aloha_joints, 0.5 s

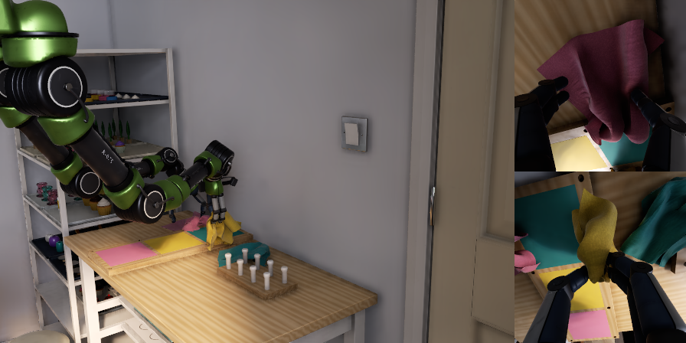R joints -21 32 75 33 -83 121, 640 54 882, 7 0 -100, -14 -99 -1, 0, tips 0 -5 145, 12 6 146, -12 5 147. L joints 14 28 70 -152 69 -46, 684 322 817, 0 0 -100, 88 -48 0, 90, tips 0 54 145, 12 -53 147, -12 -53 146. Torso joints 600. Base. Camera -204 -1303 1383, 59 78 -21, 80 -60 -3
[0.244, 0.491, 1.228, -2.656, 1.204, -0.800, 0.72, 0.000, 0.054, 0.145, 0.012, -0.053, 0.147, -0.012, -0.053, 0.146, -0.365, 0.557, 1.306, 0.583, -1.441, 2.103, 0.00, 0.000, -0.005, 0.145, 0.012, 0.006, 0.146, -0.012, 0.005, 0.147, 0.600, 0.000, 0.000, 0.000]

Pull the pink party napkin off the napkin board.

[0.242, 0.491, 1.200, -2.652, 1.178, -0.812, 0.71, 0.000, 0.054, 0.145, 0.012, -0.053, 0.146, -0.012, -0.053, 0.146, -0.365, 0.557, 1.306, 0.583, -1.441, 2.103, 0.00, 0.000, 0.026, 0.123, 0.012, -0.019, 0.131, -0.012, -0.020, 0.131, 0.600, 0.000, 0.000, 0.000]
